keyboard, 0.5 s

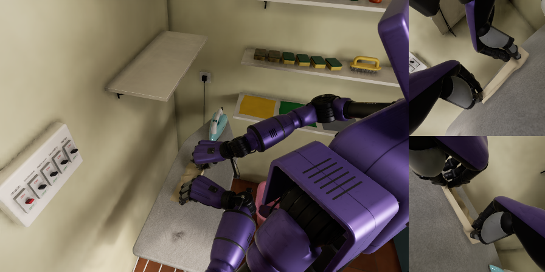R 10 1142 956, -8 92 38, -99 -11 7, 0, tips 26 69 218, 38 91 221, 7 90 219, -22 88 213, -49 92 192. L -51 1142 753, -52 84 17, 68 53 -51, 0, tips 27 -74 215, 37 -98 219, 7 -93 218, -22 -92 212, -48 -96 191. Camera 2089, 1 69 73, 100 -2 0

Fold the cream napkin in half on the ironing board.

R> d25 f28 s8 j1 L> d26 f27 s7 j1
